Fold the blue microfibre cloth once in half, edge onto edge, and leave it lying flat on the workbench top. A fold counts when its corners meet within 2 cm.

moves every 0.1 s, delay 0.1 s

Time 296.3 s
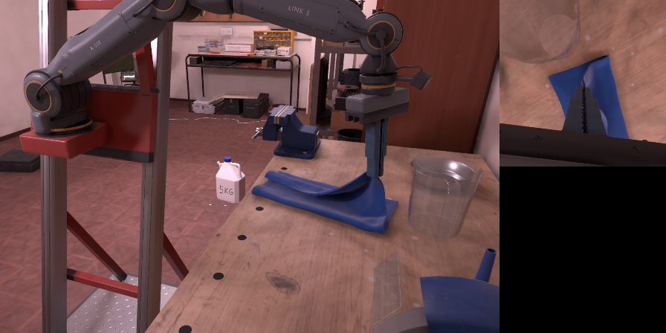C524 R568583422509599496415506448003e461494454

R524531514
R515528510499500497500
R508524505499499497527
R503516502
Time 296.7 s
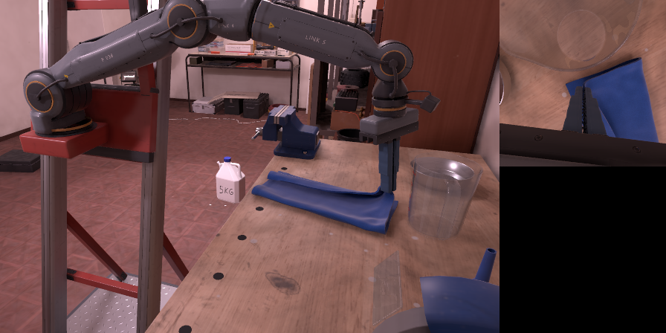C524 R578596429513599495415508448003e468506457

R501512500500500499500
R500506501
R500502500
hold
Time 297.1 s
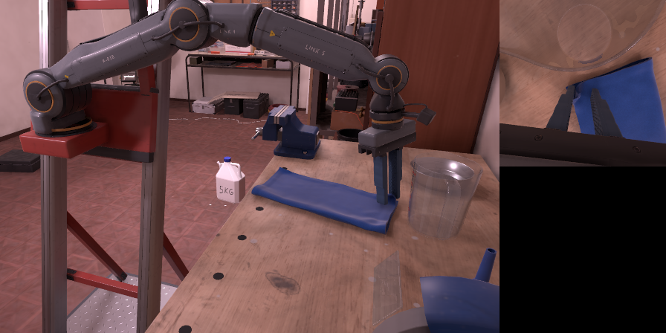C524 R579601429515599495415510448030e469507457

hold
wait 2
R497489500
R494477500500499500500
R486466499503495501500
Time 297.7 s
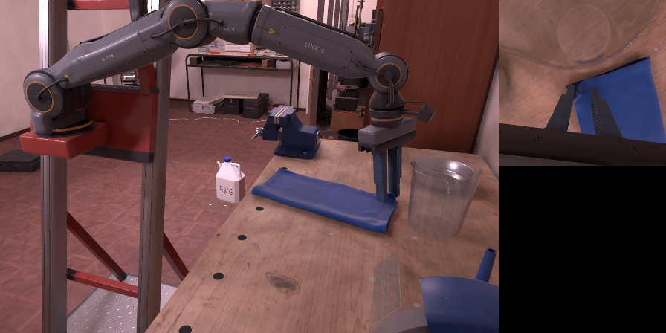C524 R578598429515599495415510448030e468506457

R478464497506490502521
R470462495508488502500
R465465495508487502540
R461469492508488503540
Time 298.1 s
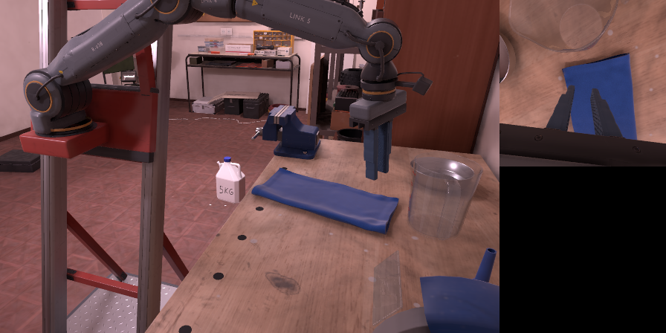C524 R568582428513599506424513437030e461493454

R459472491507488503540
R457473491507488503540
R455473491507488503540
R456474491508488503540
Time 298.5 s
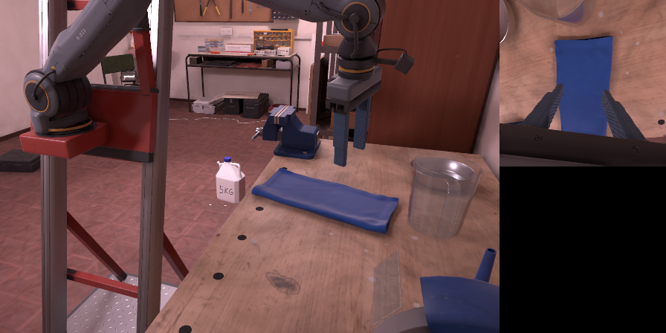C524 R550570424508598518436518426072e450481450

R460474492507489503540
R467477494506491502524
R476483496505493502500
R487491498
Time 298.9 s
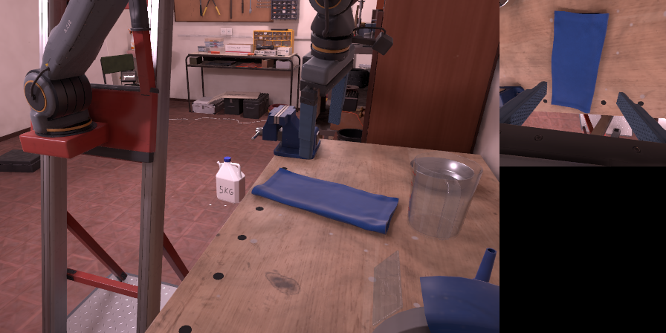C524 R534560421502596527447524419128e440472447

R496497499
R499499500500499501500
hold
R500500500
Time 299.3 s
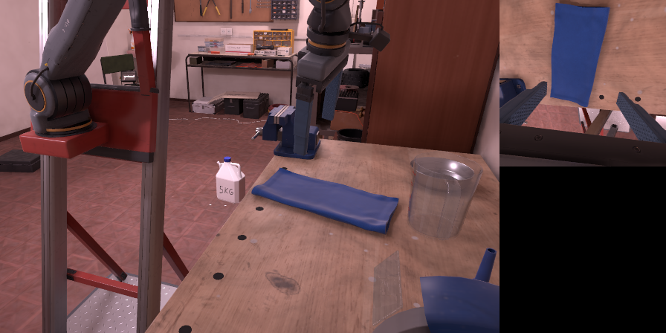C524 R532558420500596529449525418128e439472447

hold
hold
hold
hold
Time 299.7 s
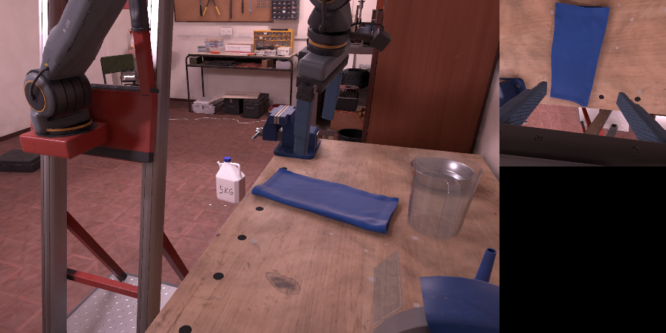C524 R532558420500596529449525418128e440472447

hold
hold
hold
hold
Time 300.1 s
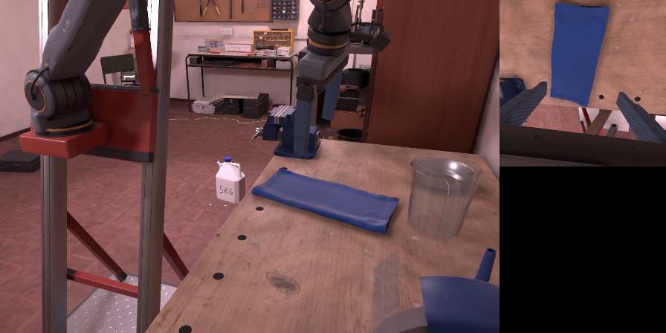C524 R532558420500596529449525418128e440472447

done
